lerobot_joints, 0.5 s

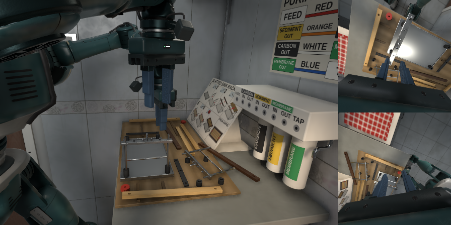R joints 109 33 -85 101 -71 101 -58, 421 -111 326, 1 0 -100, -78 -63 -1, 38. L joints 109 25 -109 101 105 -78 -94, 441 79 196, 1 3 -100, -26 97 3, 28. Torso joints 403. Base. Camera 398 -526 432, 11 95 -31, 99 -10 3
{"right_j1.pos": 108.9, "right_j2.pos": 33.1, "right_j3.pos": -85.1, "right_j4.pos": 101.3, "right_j5.pos": -71.4, "right_j6.pos": 101.2, "right_j7.pos": -58.3, "right_grip.pos": 35, "left_j1.pos": 109.3, "left_j2.pos": 25.0, "left_j3.pos": -109.3, "left_j4.pos": 100.7, "left_j5.pos": 104.5, "left_j6.pos": -78.2, "left_j7.pos": -94.0, "left_grip.pos": 26, "t1.pos": 403.3, "forward.pos": 0.0, "left.pos": 0.0, "turn_left.pos": 0.0}

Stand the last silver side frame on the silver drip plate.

{"right_j1.pos": 108.9, "right_j2.pos": 33.1, "right_j3.pos": -85.1, "right_j4.pos": 101.3, "right_j5.pos": -71.5, "right_j6.pos": 101.1, "right_j7.pos": -58.3, "right_grip.pos": 35, "left_j1.pos": 109.3, "left_j2.pos": 23.6, "left_j3.pos": -111.1, "left_j4.pos": 93.9, "left_j5.pos": 105.0, "left_j6.pos": -78.8, "left_j7.pos": -76.5, "left_grip.pos": 26, "t1.pos": 403.9, "forward.pos": -0.1, "left.pos": 0.1, "turn_left.pos": 0.0}
